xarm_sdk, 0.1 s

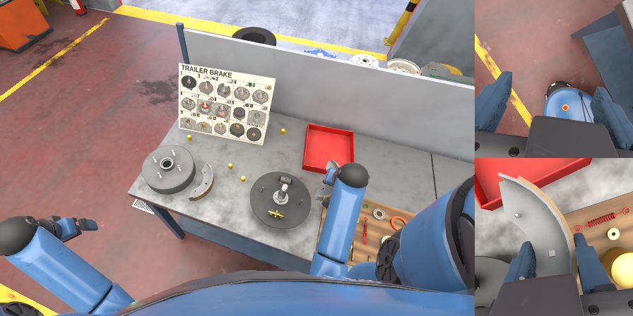R 396 -418 114, 32 -25 -91, -61 -79 0, 46. L 346 431 166, 26 10 -96, 34 -94 0, 94. Base. Camera 99 -12 848, 53 -9 -84, -17 -99 0
right.set_servo_cartesian([395.9, -418.1, 113.5, 179.7, -24.1, -37.8])
right.set_gripper_position(418)
left.set_servo_cartesian([345.6, 431.0, 166.5, -179.9, -16.0, 20.0])
left.set_gripper_position(850)
base.move(0.0, 0.0, 0.0)

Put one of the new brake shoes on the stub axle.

right.set_servo_cartesian([379.7, -359.9, 118.6, 180.0, -23.9, -33.2])
right.set_gripper_position(270)
left.set_servo_cartesian([345.4, 431.1, 166.5, -179.9, -16.0, 20.0])
base.move(0.1, -0.2, 0.0)
